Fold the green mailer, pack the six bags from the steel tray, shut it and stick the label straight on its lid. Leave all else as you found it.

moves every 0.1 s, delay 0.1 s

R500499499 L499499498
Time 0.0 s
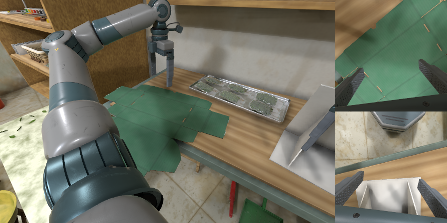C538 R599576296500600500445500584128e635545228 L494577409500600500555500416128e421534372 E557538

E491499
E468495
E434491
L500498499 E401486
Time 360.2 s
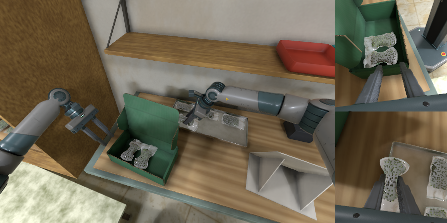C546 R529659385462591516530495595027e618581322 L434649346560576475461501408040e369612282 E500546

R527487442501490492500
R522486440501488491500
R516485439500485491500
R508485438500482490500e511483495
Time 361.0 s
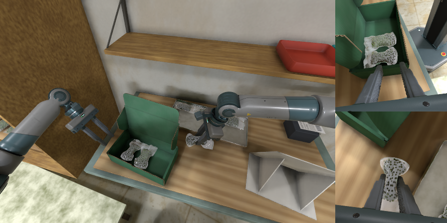C546 R537650346478597510495489599027e633571314 L434649346560576475461501408040e369612283 E500546

R487486445499477489500
R484486449500477490500e470489525
R479487452501477490500e462489530
R472489456501477491500
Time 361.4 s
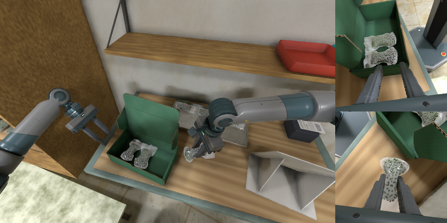C546 R532644326489599505466491593027e623566322 L434648346560576475461501408040e368612283 E500546

R466491459501477492500
R460494465502477493500
R455495469502477494500
R452497474503477494500
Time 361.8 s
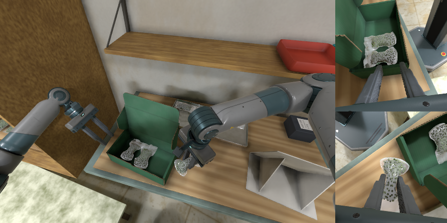C546 R519642314496600506441493581027e603565334 L434648346560576475461501408040e369612283 E500546

R450498479503477495500e423496523
R450500488504477494500
R452500501504477494500
R455502516505478493500
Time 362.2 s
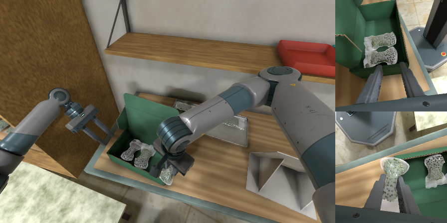C546 R505643309500600509424495565027e583565339 L434649346560576475461501408040e369612283 E500546

R459504529506480493500
R467514535507483494500
R476524535507487495500
R489534528506492497500
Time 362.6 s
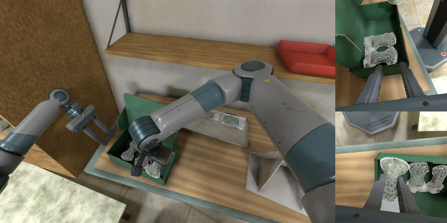C546 R490647320507598517410498544027e562563342 L434649346560576475461501408040e369612283 E500546

R500541521504496498500
R506542515
R508541512502499500500
R507538510502500500500
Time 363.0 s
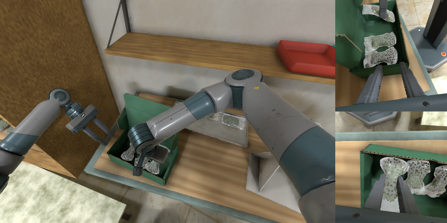C546 R490659326508598520409499541027e561568341 L434649346560576475461501408040e369612283 E500546

R506536508501500499500
R505530505
R503522503500500499500
R502512501
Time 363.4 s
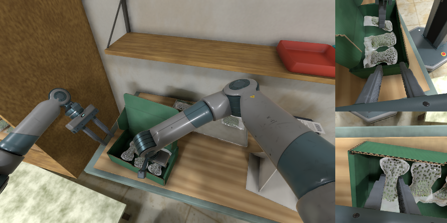C546 R492671329509597521409500541027e562576339 L434649346560576475461501408040e369612283 E500546

R501505500500500500527
hold
hold
hold
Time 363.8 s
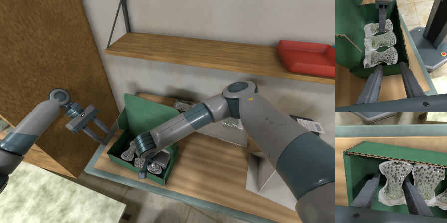C546 R492673329509597521409500541053e562578339 L434649346560576475461501408040e369612283 E500546

hold
hold
hold
hold
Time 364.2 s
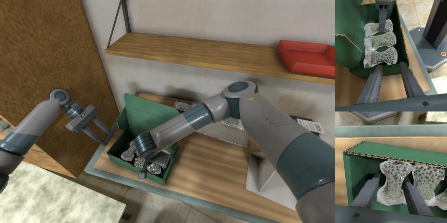C546 R492673329509597521409500541053e562578339 L434649346560576475461501408040e369612283 E500546

R501493498
R500485496
R498473494
R497463493500500501500
R496454492
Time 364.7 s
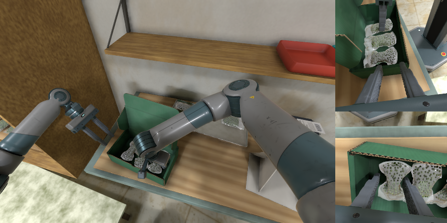C546 R492669328509597521409500541054e562576339 L434649346560576475461501408040e369612283 E500546

R497450491500500501504
R501450486499502502500
R507453480497505503500e511472504
R520467472495510506500
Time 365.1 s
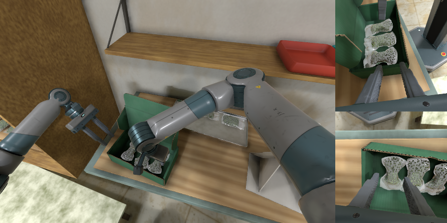C546 R490654326508598521409498541058e562566341 L434649346560576475461501408040e369612283 E500546

R532481468494515508503
R542493469493519509500
R545499475493521508504
R546501486494522508500
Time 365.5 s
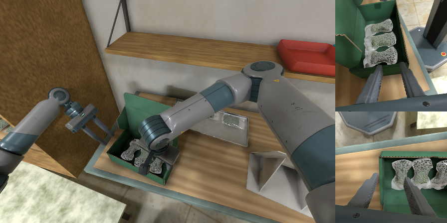C546 R501644316501599513418493557065e579564340 L434648346560576475461501408040e369612283 E500546

R546501496495522507504
R546501507495522507500
R545501514496523506504
R545501520496523506500e568499471
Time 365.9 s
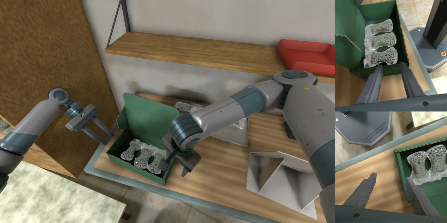C546 R516645315495600507436491576073e602567334 L434648346560576475461501408040e369612283 E500546

R544501523497523506504
R544501527498522507500
R543502529498522508503
R542504533498522509500
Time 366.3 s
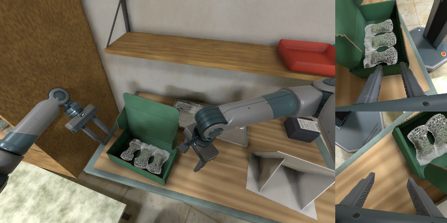C546 R530645323489599506459490591080e623567322 L434648346560576475461501408040e369612283 E500546

R541506537498522510503
R540508541499522510500e544501460
R539509545500521511504e537501463
R538511546500521511500
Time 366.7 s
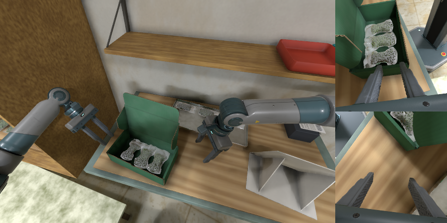C546 R543648336480598507484490598087e639568309 L434648346560576475461501408040e368612283 E500546

R537512547500521511500
R538511547500520510500
R538511546499518510503
R539510544499516509500
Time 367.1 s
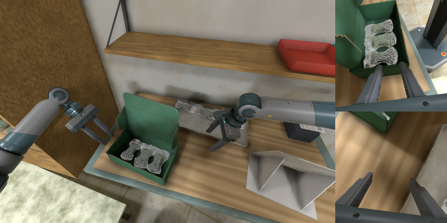C546 R554651350471595511506490599087e645569301 L434648346560576475461501408040e368612283 E500546

R540510543500513508500
R541510541500510507500e505503492
R541512540500508506500
R540511539500506505500
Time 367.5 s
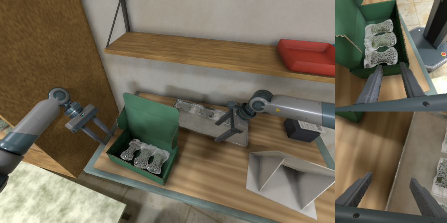C546 R567655365464592515523493597090e649570296 L434648346560576475461501408040e368612283 E500546

R539511539500505504500
R538509538500505504500
R537509536500505504500
R536509535500504504500
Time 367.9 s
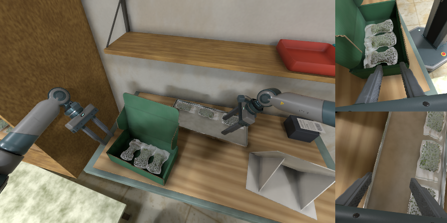C546 R580659378459590516529496596090e648573297 L434648346559577475461501408040e368612283 E500546

R536509534500504504500
R534510533500504503500
R532509530500504503500
R526507525500503502500
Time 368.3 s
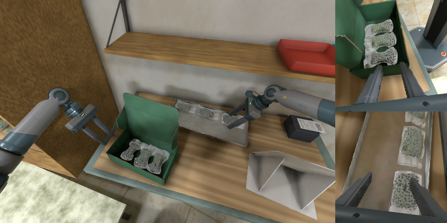C546 R593663392455588518534499594090e643578301 L434648346559577475461501408040e368612283 E500546

R520505518500503502500
R512502511
hold
hold
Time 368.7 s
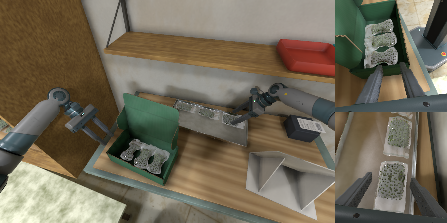C546 R600665397454587518537500593090e640580304 L434648346559577475461501408040e368612283 E500546

hold
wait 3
R498498499
hold
hold
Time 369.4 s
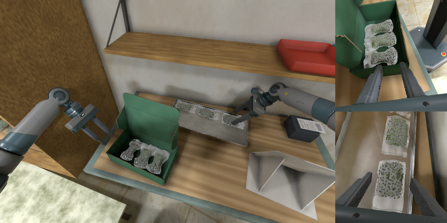C546 R600665398454587519537500593090e640580304 L434648346559576475461501408040e368612283 E500546

hold
hold
R499506499
R498512499
R496518498
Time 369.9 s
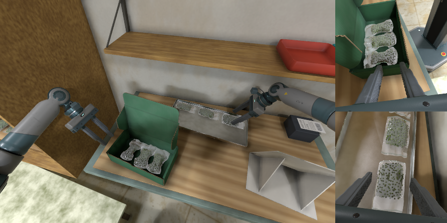C546 R600665398454587519537500593090e639580304 L434648346560576475461501408040e368612283 E500546

R496518498
R497514498
R498509498
hold
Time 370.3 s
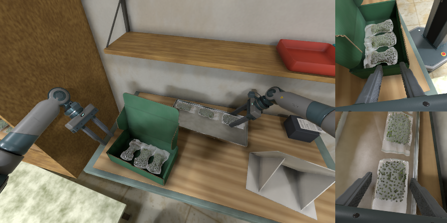C546 R599671398454587519537500593090e637583305 L434648346559576475461501408040e368612283 E500546

R499502498
hold
R499499499500500500497
R500499499500500500496
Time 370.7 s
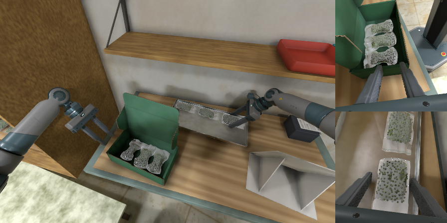C546 R598673398454587519537500593090e637584305 L434648346560576475461501408040e368612283 E500546

R500499499500500500497
hold
R500499499500500500497
hold
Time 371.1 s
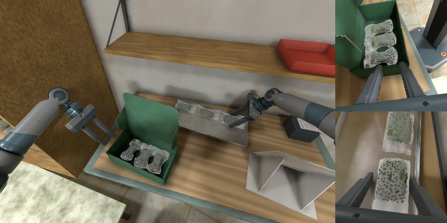C546 R598673398454587519537500593081e637584305 L434648346560576475461501408040e368612283 E500546

R499498499500500500497
hold
R499498499500500500497
R500499499
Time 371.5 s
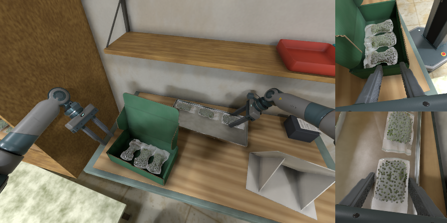C546 R598673398454587519537500593075e637584305 L434648346560576475461501408040e368612283 E500546

R500499499501500500497
hold
R500499499500500500497
R500499499500500500500
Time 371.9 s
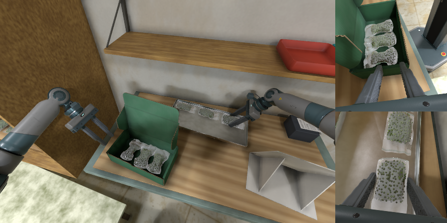C546 R598673398454587519537500593072e637584305 L434648346560576475461501408040e368612283 E500546

R500499499500500500497
hold
R500498498500500500497
hold
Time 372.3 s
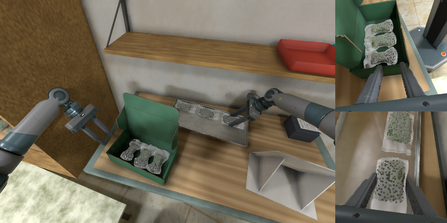C546 R598673398454587519537500593063e637584305 L434648346560576475461501408040e368612283 E500546

R500499499500500500497
hold
R499499499500500500497
hold
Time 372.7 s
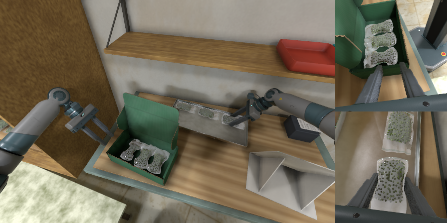C546 R598673398454587519537500593060e637584305 L434648346560576475461501408040e368612283 E500546

R500498499500500500497
R500499499
R500499499500500500497
hold
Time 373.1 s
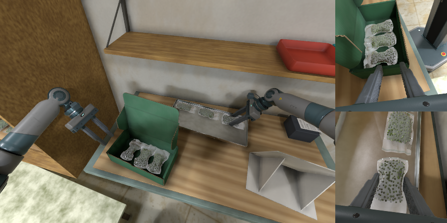C546 R598673398454587519537500593055e637584305 L434648346560576475461501408040e368612283 E500546

R500499499500500500497
hold
R500499499501500500497
hold
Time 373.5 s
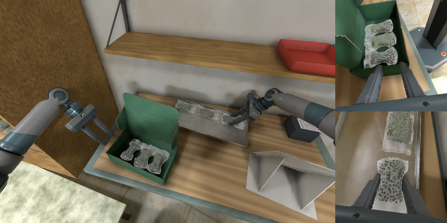C546 R598673398453587518537500593047e637585305 L434648346560576475461501408040e368612283 E500546

R500499499500500499497
hold
R499498499500500500497
hold
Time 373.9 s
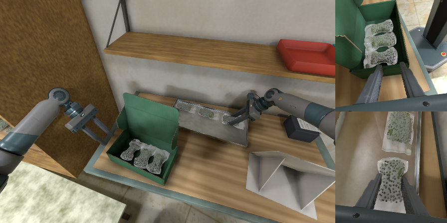C546 R598673398454587519537500593045e637584305 L434648346560576475461501408040e368612283 E500546

R500499498500500500497
R500499499
R500499499500500500497
hold
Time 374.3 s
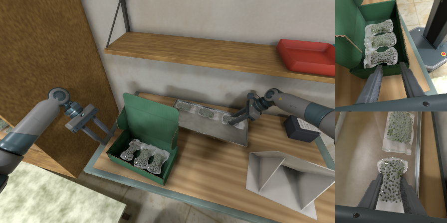C546 R598673398454587519537500593037e637584305 L434648346560576475461501408040e368612283 E500546

R500499499500500500497
hold
R500499499500500500497
hold
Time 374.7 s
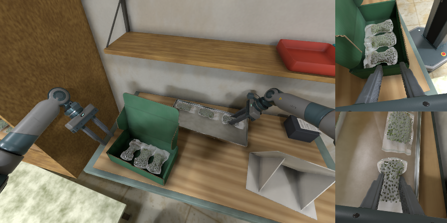C546 R598673398454587518537500593035e637584305 L434648346560576475461501408040e368612283 E500546

R499499499501500500497
hold
R500499499500500500497
R500499499500500500500
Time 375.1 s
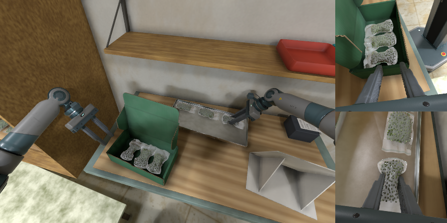C546 R598673398454587519537500593030e637584305 L434648346560576475461501408040e368612283 E500546

R500499499500500500497
hold
hold
hold
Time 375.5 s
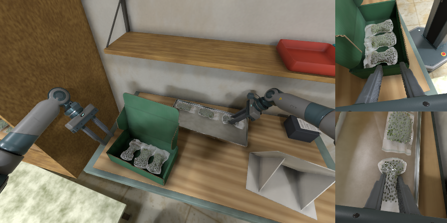C546 R598673398454587519537500593026e637584305 L434648346560576475461501408040e368612283 E500546

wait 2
R499499499500500500504
hold
R499499499500500500497
R500498499
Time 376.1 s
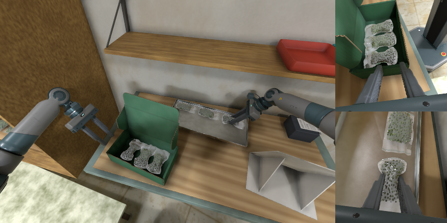C546 R598673398454587519537500593030e637584305 L434648346560576475461501408040e368612283 E500546

R500493498
R500487497
R497477493501499499500e509485496
R492472487
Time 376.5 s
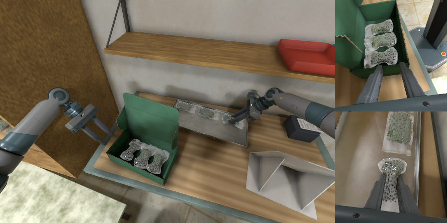C546 R598671397454587519537500593025e638584305 L434648346560576475461501408040e368612283 E500546

R484475480501498497500
R476483473500497497505
R469488469500496496500
R467489466500495496497
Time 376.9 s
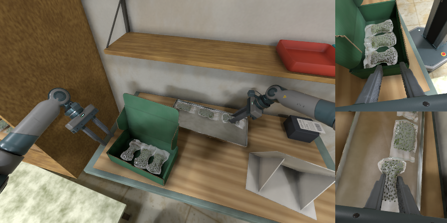C546 R593664391456588518535498594031e644577300 L434648346560576475461501408040e368612283 E500546

R465489464501495496500
R464488462501495496497
R462487460501495495500
R461488458501494495500
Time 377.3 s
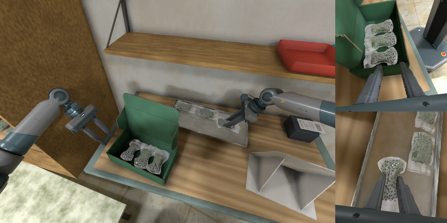C546 R581660379460590517529495595025e648573296 L434648346560576475461501408040e368612283 E500546

R459487457501494495500
R458487456500493494500e498491505
R458487454500491493500e495491510
R459486454500489493505
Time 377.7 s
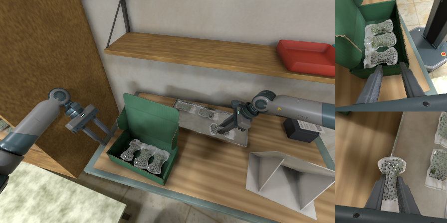C546 R568657365465592516522492597025e648570297 L434649346560576475461501408040e368612283 E500546

R460486453500486492500
R461484453500484491497
R462484451500482490500
R463484451500480490500
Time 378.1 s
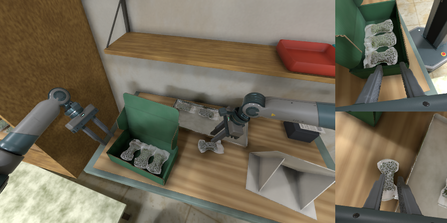C546 R556652352471595512508490599027e646569300 L434648346560576475461501408040e368612283 E500546

R463484452500479489500e470492534
R462486453500479489500e463492539
R461487454500479489500
R460489455500479490500
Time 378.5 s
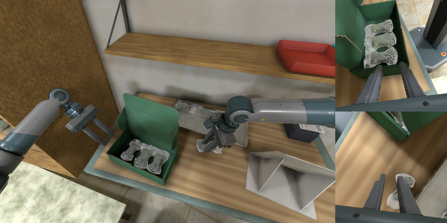C546 R542647334482598507481490598027e634566314 L434649346560576475461501408040e369612283 E500546

R459488458500478490500
R456489462501478491500
R453491467502477492500e430495542
R451494470502477494500e426496537
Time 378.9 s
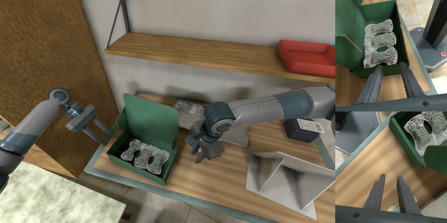C546 R528643321492600505456492589027e613565329 L434648346560576475461501408040e369612283 E500546

R449497473502477494500e424497533
R448498476502477495500e422499527
R445498481503478495500e421497523
R443497488504479496500
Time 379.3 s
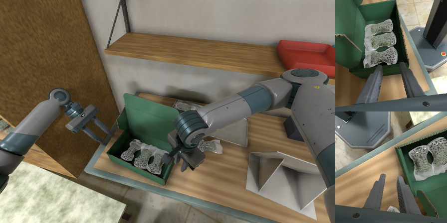C546 R513643313497600506436494577027e594564337 L434649346560576475461501408040e369612283 E500546

R443498500504482497500
R444498513505485498500
R446499524505488499500
R448499531505490499500
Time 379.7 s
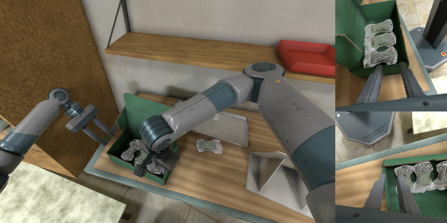C546 R492642313500599511419494559027e565562342 L434648346560576475461501408040e369612283 E500546

R451499534505491500500
R453499535506492500500
R453499535506493500500
R453499535506493500500
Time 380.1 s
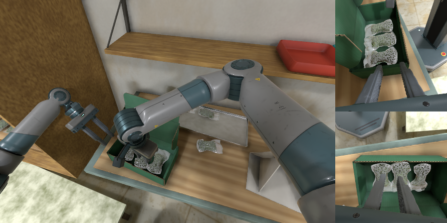C546 R475642324500599516414492550027e551560341 L434648346560576475461501408040e369612283 E500546

R454501534505493500500
R459506533505493501500
R468519530505494501500
R479532525505496502500
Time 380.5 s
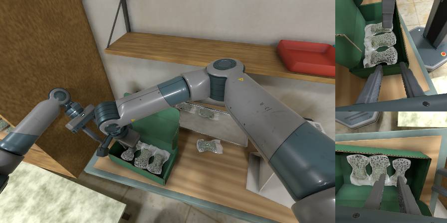C546 R460643336500598521410491542027e540561339 L435648346560576475461501408040e369612283 E500546

R491540518505498502500
R499541513
R504539510
R505536509
